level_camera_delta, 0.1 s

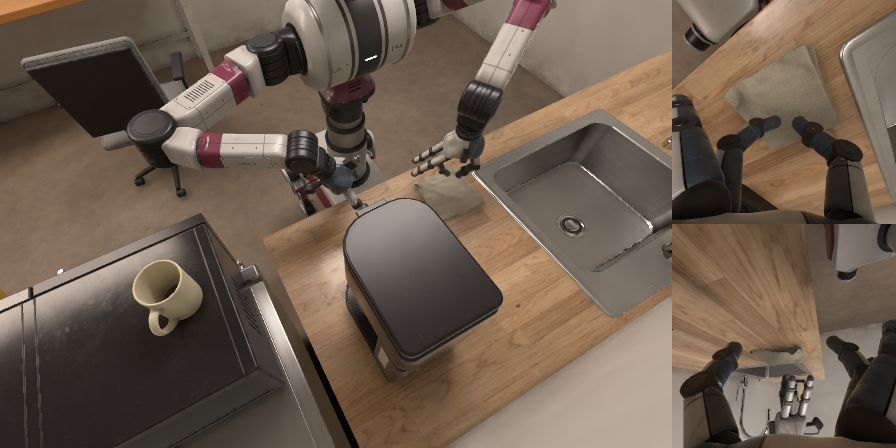R 29 739 538, 57 82 12, -21 0 98, 99, tips 0 -59 145, 23 102 129, 0 57 146, -23 100 131. L 275 729 584, -1 100 0, 99 1 -16, 12, tips 0 19 143, 23 -100 132, 0 -11 144, -23 -100 131. Camera 1723, -4 86 51, 100 5 0

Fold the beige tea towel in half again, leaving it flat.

R500500500500500500501t500499500i500499501m500500500r500504496 L492517503500482501511t500502502i500496496m500491503r500497498
